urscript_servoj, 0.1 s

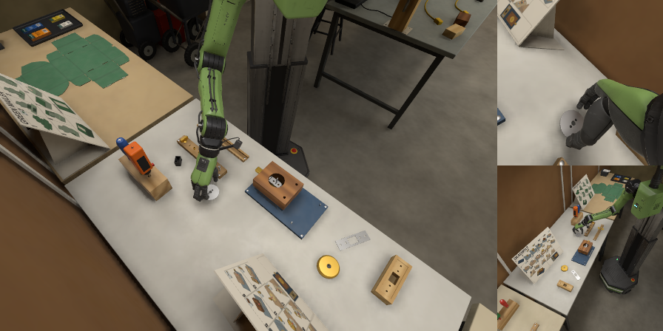R joints 0 22 91 -59 38, 486 -346 36, 3 0 -100, 85 -52 2, 61, tips 15 4 124, 21 75 125, 4 86 125, -11 46 114. Torso joints 872. Base. Camera 901 -270 806, -54 8 -84, 13 99 1
servoj([-0.0008, 0.3800, 1.5955, -1.0308, 0.6682])
rq_move(93)
set_thumb([0.015, 0.004, 0.124])
set_index([0.021, 0.075, 0.125])
set_middle([0.004, 0.086, 0.125])
set_ring([-0.011, 0.046, 0.114])
set_torso([0.872])
set_base([0.000, 0.000, 0.0000])

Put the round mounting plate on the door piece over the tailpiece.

servoj([0.0045, 0.3765, 1.5968, -1.0394, 0.6399])
rq_move(92)
set_middle([0.004, 0.086, 0.126])
set_ring([-0.011, 0.045, 0.113])
